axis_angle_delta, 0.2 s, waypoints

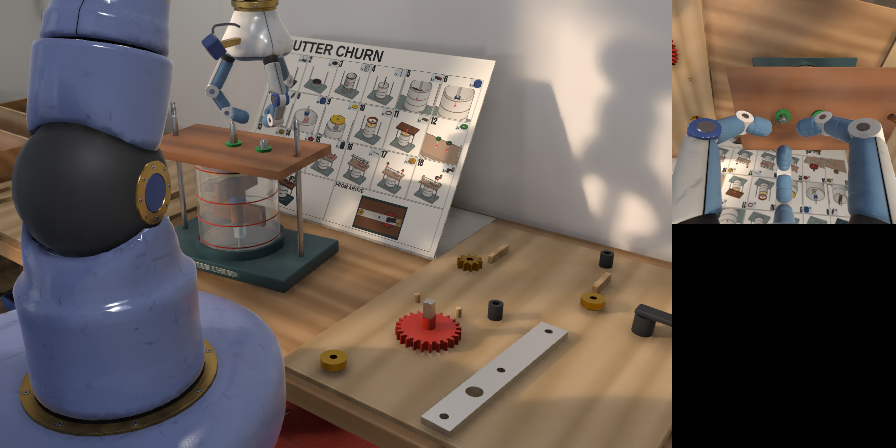R 458 223 208, 0 0 -100, 34 94 0, 31, tips 0 -23 132, 20 12 132, -20 12 133. Base. Camera -228 -477 475, 71 59 -39, 64 -77 -1

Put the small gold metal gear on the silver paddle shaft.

position: 0.1 -0.6 2.7; rotation: -0.02 0.01 1.00 0.5; gripper: 3.1; thumb: 0.0 -0.1 0.0; index: 0.0 -0.1 0.0; middle: 0.0 0.0 0.0
